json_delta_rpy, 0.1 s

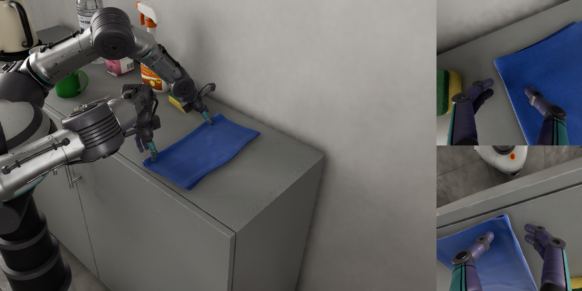R 286 159 883, 6 9 -99, -54 84 4, 38, tips 0 -25 96, 8 24 97, -8 24 97. L 440 325 882, 44 34 -83, 36 -91 -18, 39, tips 0 25 96, 8 -24 96, -8 -25 97. Camera 398 -678 1536, 6 80 -60, 100 -6 2

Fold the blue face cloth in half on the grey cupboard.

{"right": {"position": {"x": -0.7, "y": -0.4, "z": 8.2}, "rotation": {"roll": 0.7, "pitch": 0.0, "yaw": 0.0}}, "left": {"position": {"x": -0.7, "y": 0.0, "z": 7.8}}}
